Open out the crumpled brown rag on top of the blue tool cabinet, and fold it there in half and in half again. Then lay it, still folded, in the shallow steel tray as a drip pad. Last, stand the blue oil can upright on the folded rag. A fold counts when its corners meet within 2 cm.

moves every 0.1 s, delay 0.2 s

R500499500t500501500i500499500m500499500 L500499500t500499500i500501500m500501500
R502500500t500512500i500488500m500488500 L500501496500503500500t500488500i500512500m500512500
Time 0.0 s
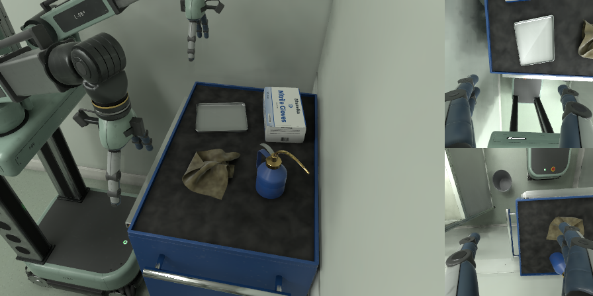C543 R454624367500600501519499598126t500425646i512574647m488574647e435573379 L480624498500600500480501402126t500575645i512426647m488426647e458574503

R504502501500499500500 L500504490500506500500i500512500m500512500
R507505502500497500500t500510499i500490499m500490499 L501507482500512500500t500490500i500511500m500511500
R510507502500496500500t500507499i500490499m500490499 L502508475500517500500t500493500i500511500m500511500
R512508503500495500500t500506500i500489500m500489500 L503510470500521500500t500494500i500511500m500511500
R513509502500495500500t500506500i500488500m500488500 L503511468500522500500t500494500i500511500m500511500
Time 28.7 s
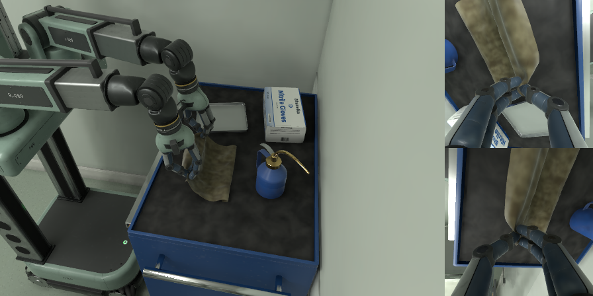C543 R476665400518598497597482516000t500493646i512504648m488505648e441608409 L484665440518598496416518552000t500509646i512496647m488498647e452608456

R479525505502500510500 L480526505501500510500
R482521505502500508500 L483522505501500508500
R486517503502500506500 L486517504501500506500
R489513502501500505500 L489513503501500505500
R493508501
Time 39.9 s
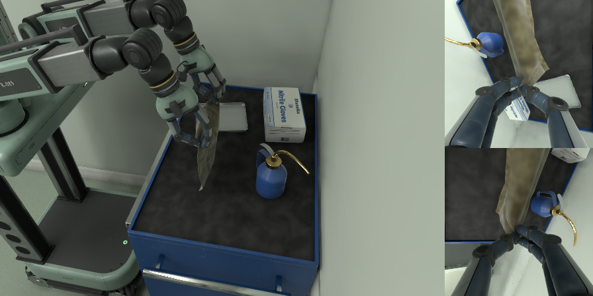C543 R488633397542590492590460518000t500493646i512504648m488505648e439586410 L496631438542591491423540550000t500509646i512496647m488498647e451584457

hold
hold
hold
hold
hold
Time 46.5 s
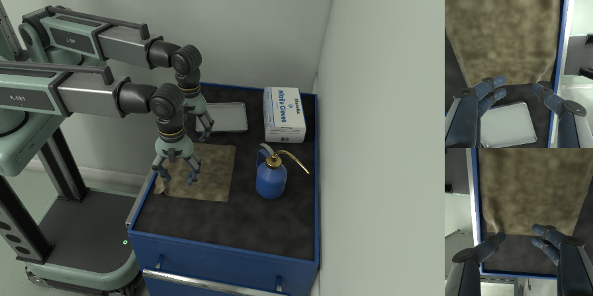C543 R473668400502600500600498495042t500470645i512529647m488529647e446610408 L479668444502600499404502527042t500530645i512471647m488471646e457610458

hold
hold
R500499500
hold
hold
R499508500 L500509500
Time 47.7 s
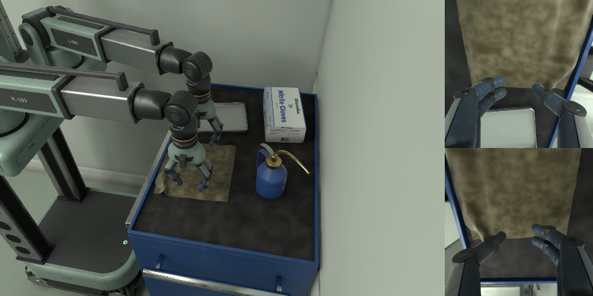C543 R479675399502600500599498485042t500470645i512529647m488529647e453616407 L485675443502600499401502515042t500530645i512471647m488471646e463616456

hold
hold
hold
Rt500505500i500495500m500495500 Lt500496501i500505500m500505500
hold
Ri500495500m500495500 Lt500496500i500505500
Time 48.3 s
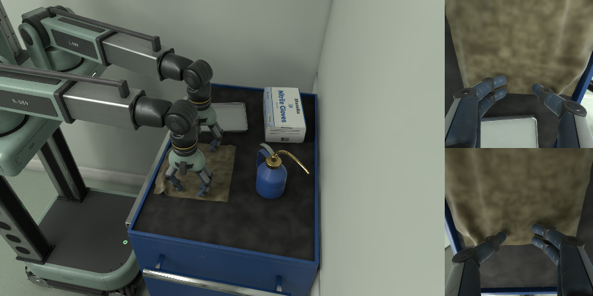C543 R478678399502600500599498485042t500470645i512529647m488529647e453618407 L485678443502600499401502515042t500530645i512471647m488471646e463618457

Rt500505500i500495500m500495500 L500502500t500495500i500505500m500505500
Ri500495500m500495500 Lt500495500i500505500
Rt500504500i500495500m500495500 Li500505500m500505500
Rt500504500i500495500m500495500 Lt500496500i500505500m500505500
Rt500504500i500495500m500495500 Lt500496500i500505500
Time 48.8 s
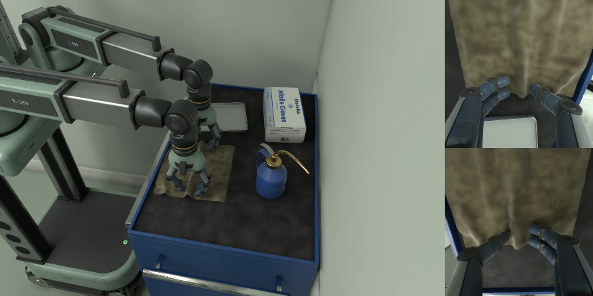C543 R478678399502600500599498486028t500477645i512522647m488522647e453618407 L485678443502600499401502515029t500524645i512478647m488478646e463618457

Rt500504500i500495500m500495500 Lt500496500i500505500m500505500
Rt500504500i500495500m500495500 Lt500496500i500505500m500504500
Rt500504500i500495500m500495500 Lt500496500i500505500m500504500
Rt500504500i500495500m500495500 Lt500496500i500505500m500504500
Rt500504500i500495500m500495500 Lt500499501i500505500m500504500
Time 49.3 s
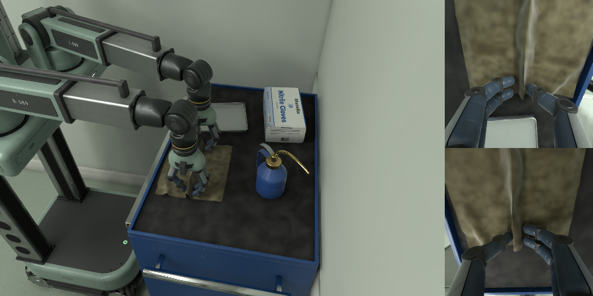C543 R478678399502600500599498486015t500483645i512515647m488515646e453618407 L485678443502600499401502515016t500519645i512486647m488485646e463618457

Rt500504500i500495500m500495500 Lt500503501i500505500m500504500
Rt500504500i500495500m500495500 Li500505500m500504500
Rt500504500i500495500m500495500 Li500505500m500504500
Rt500504500i500495500m500495500 Li500505500m500504500
Rt500504500i500495500m500495500 Li500505500m500504500
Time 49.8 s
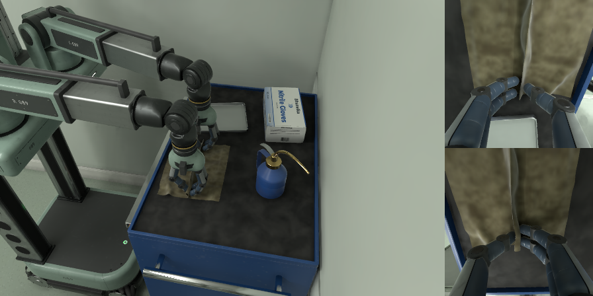C543 R478678399502600500599498486001t500489645i512508647m488507646e453618407 L485678443502600499401502515007t500516645i512493647m488490646e463618457

Rt500505500i500494500m500495500 Li500504500m500504500
Rt500503499i500497499m500497499 Lm500504500
Rt500507497i500494497m500494497 Lm500504500
Rt500511495i500491496m500491496 Lt500500501m500499500
Rt500512495m500490496 Lt500497499i500503499m500502499
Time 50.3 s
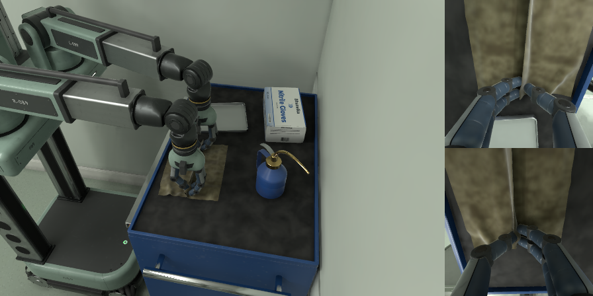C543 R478678399502600500599498486000t500491647i512504648m488505648e453618407 L485678443502600499401502515002t500517645i512499646m488496646e463618457

Ri500490496 Lt500493498i500506498m500504498
Rt500517492i500487494m500486494 Lt500489495i500509495m500508496
Ri500486493m500486493 Lt500487495i500510495m500509496
R500495500500501499500 L500494501500501499500i500510495
R499487500500501498500m500486493 L501485501500501498500
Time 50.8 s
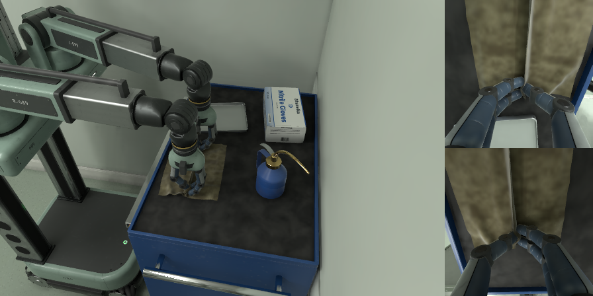C543 R478678399502600500599498486000t500492646i512503647m488504647e453618407 L485679443502600499401502515000t500514644i512502646m488499645e463618457

R500475500499502496500t500517491 L502474501499502496500
R500464500499502494500 L502464501499502494500t500488495m500509496
R503460499498502491500 L505459500499502491500
R506459498498502487500 L509458498498502488500
R509460497497502484500 L512459497497502484500
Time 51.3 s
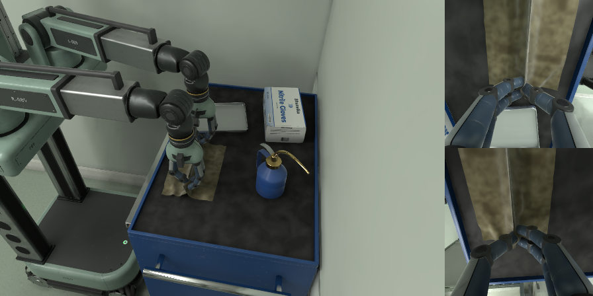C543 R479670399507600499598493484000t500492646i512503647m488504647e451613407 L485670443507600498402507517000t500513644i512501646m488499645e461613457

R511461497497502483500 L514459497497502482500
R512464498497501484500 L514464498497501483500
R511470499497501486500 L513470499498501486500
R507480499 L509480500498500491500
R504490500499500495500
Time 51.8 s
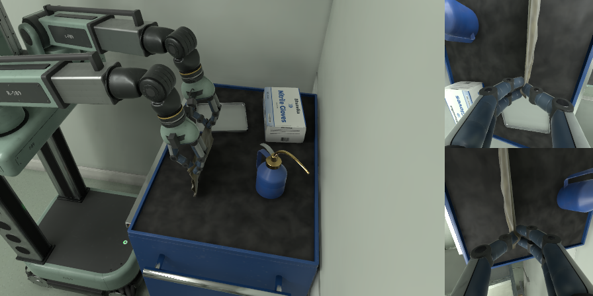C543 R483654398528596495594472482000t500492646i512503647m488504647e443601409 L491654442528596494406529519000t500513644i512501646m488499646e454601458

hold
R500499500 L500499500500500499500
L500499500
hold
R500499500
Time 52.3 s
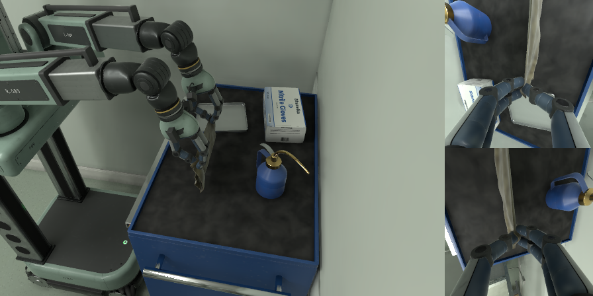C543 R485650397534594493592466482000t500492646i512503647m488504647e441598409 L493650441534594493408535518000t500513644i512501646m488499646e452598459

hold
hold
hold
hold
hold
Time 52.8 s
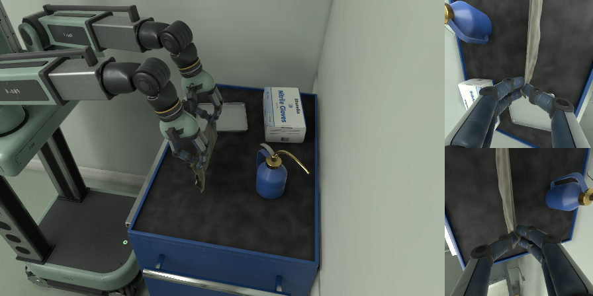C543 R485650397534594493592466482000t500492646i512503647m488504647e441598409 L493650441534594493408535518000t500513644i512501646m488499646e452598459

hold
hold
hold
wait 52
R521505495498500493500 L522504496499500493500
R537512491497500487500 L537510493497500487500
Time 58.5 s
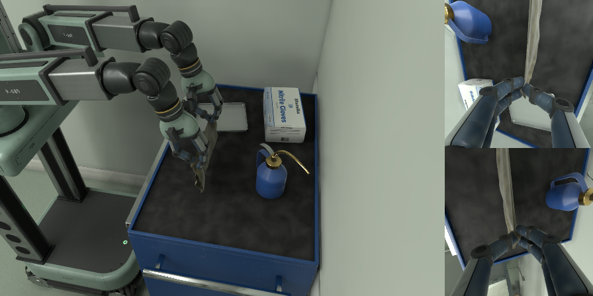C543 R485650397534594493592466482000t500492646i512503647m488504647e441598409 L493650441534594493408535518000t500513644i512501646m488499646e452598459

R523526494497500485500 L524525495497500486500
R493537500498500488500 L494538501498500488500
R468544505 L469547506
R460545508 L459548509499500497500
R461540508500500501500 L460543509500501501500
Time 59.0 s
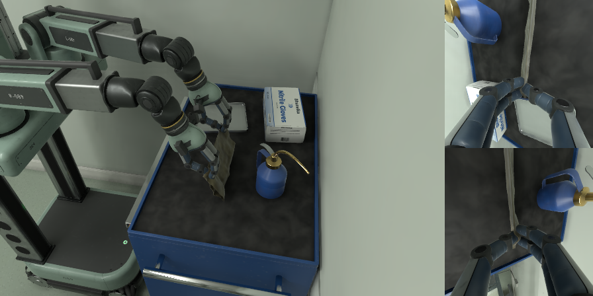C543 R489661396548587491586451483000t500492646i512503647m488504647e436611410 L497661440548587491414549517000t500513644i512501646m488499646e448610460

R464534507 L463536508
R471524505 L470526507500500502500
R477516504 L476517505
R485509503500500501500 L484509504500500501500
R490504502 L490504502
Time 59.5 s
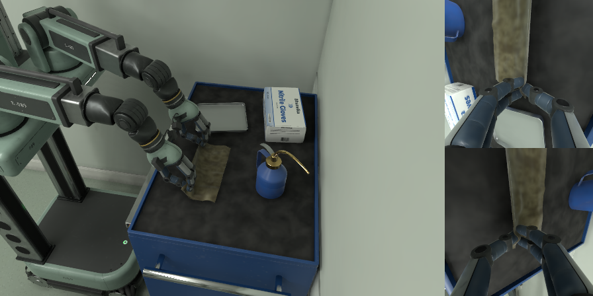C543 R476674399547588491586452483000t500492646i512503647m488504647e424620413 L484675443547588490414548517000t500513644i512501646m488499646e436621463

hold
L498500501
hold
hold
hold
hold
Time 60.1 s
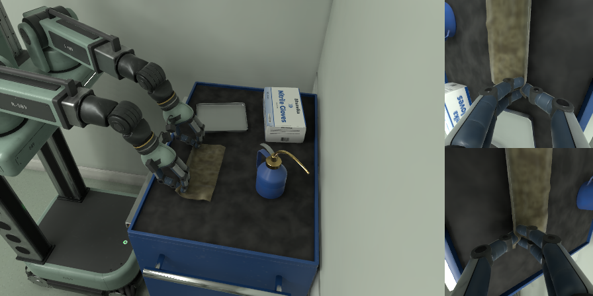C543 R473676399546588491586453483000t500492646i512503647m488504647e420622414 L481677444547588490414548517000t500513644i512501646m488499646e433622465

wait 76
Rt500517492
Rt500510494i500493495m500492495 Lt500493497i500503497m500503497
Rt500495499i500509499m500508499 Lt500504500i500487501m500488501
Rt500482500i500522500m500520500 Lt500514501i500474501m500480501
Rt500478501i500520500m500518500 Lt500517502i500477501m500475501
Rt500484500i500518500m500518500 Li500481500
Ri500509500m500510500 Lt500509501
Rt500493501 Lt500508501
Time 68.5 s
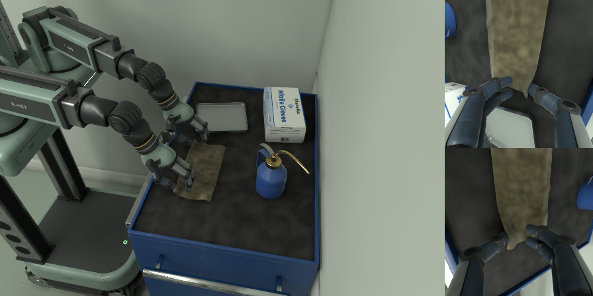C543 R473676399547588491586452483027t500477645i512521647m488521647e420622414 L481676444547588490414548517027t500523644i512479647m488479646e433622465

Rt500493501m500502500 Lt500509501
Lt500510502
Rt500492502
Rt500492502 Lt500510502
Rt500492502 Lt500511502
R499497501t500491502 L499497500t500511503
R498492501 L498492500t500512503
R496485501500501500500t500491502 L497486500
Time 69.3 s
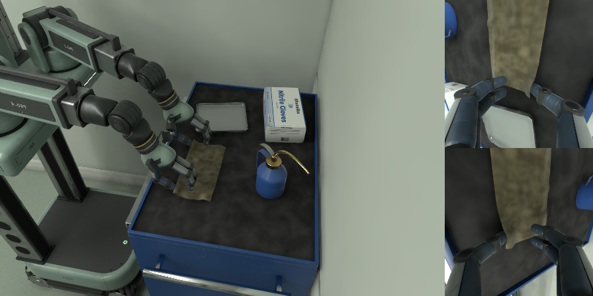C543 R473675399547588491586452483038t500473645i512528647m488528647e420622414 L481676444547588490414548517037t500526644i512472646m488472646e433622465

R495479500501502500500 L495481500501502501500
R495478497503506499500t500503500 L497480498503506502500t500499500
R496482492506510499500t500506499 L499484496505511503500t500494499
R497487489508515498500 L502489493507516504500t500493498
R497490487509517498500t500503499 L503493492508519504500t500495499
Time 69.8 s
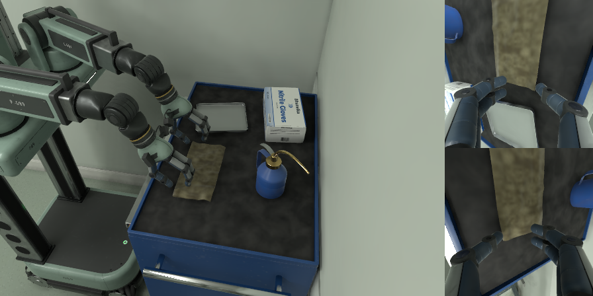C543 R471670399546588491586453481046t500465647i512528647m488528647e419617414 L479671444546588490414547520048t500537647i512472646m488472646e432617465

R497491486510519497500 L503494491508520504500
R497491485510519497500 L503494491509520505500
R498491485510519498500 L503493490509520505500t500499500
R498491485510519498500 L504494490509520505500
R498492485510519498500 L503494490508520505500
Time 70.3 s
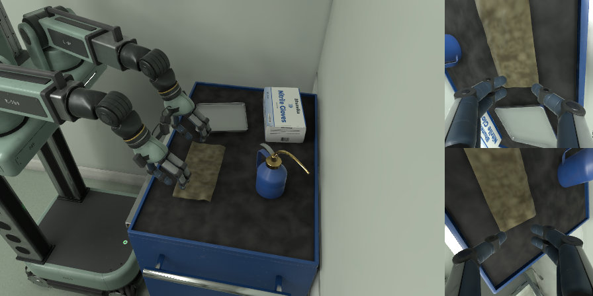C543 R470665394547588491577454455041t500471645i512528647m488528647e418614409 L480667440538592490420538546041t500530646i512472646m488472646e438613461

R497492485510519497500 L504494490509520505500
R497492485509519497500 L504494491509520505500
R497492485509519498500 L504494490508520505500
R497492485510519498500 L503495490507521505500
R496492485510519498500 L503497490506521505500
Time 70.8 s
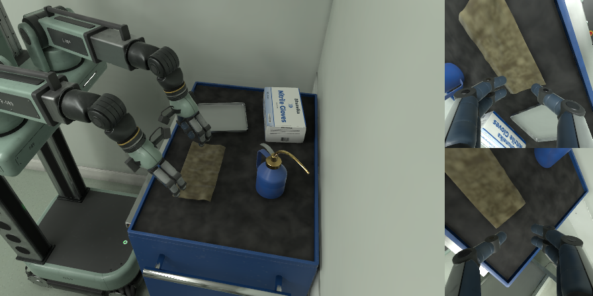C543 R468662387548587491559460430041t500471645i512528647m488528647e417612404 L482665436528596492435525571040t500529646i512472646m488472646e445609456

R496493486510519497500 L503499489505521505500
R497493487510518497500 L503500488504521505500
R497494487510519497500 L503500488504521505500
R496494487510519498500 L503500488503522506500
R496493486510519498500 L503500488503522506500
